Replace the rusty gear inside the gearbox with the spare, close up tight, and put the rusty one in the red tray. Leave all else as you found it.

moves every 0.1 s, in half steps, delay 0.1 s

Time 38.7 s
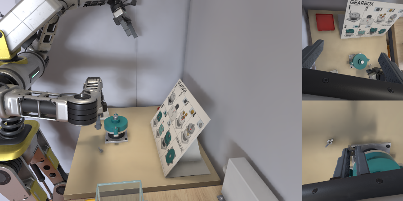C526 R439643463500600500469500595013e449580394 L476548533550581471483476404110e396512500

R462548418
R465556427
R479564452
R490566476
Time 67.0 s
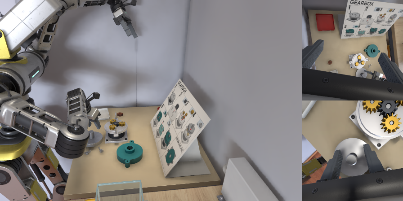C526 R432646473518590540591500459044e443601382 L476548533550581471483476404110e396512500

R492506493502514499500
R498502499
hold
R500500500500500500500
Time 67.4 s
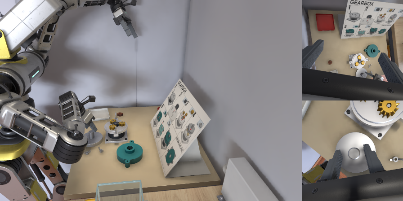C526 R430648471524589539585500448044e441604382 L476548533550581471483476404110e396512500

R500500500
R500504500
R500518500
R500534500
R501538498
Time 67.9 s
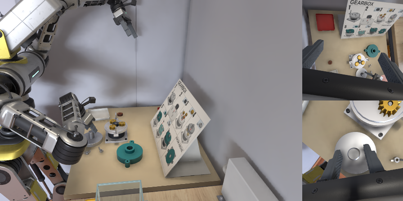C526 R430650471524589539585500448044e441605382 L476548533550581471483476404110e396512500

R501534498
R500522500
hold
hold
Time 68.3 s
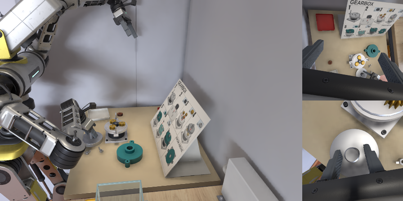C526 R430657471524589539585500448044e439609381 L476548533550581471483476404110e396512500

hold
hold
hold
R500498500
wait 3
R500500500498500501460
R500500500498500501460
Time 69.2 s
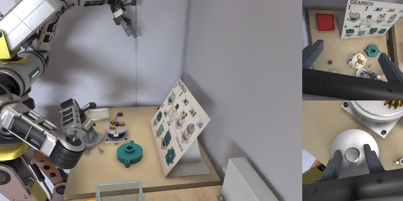C526 R430656471524589539585500448044e439609381 L476548533550581471483476404110e396512500

R499500502500500500465
R500500500
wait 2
R500480500
R499458502e515476506
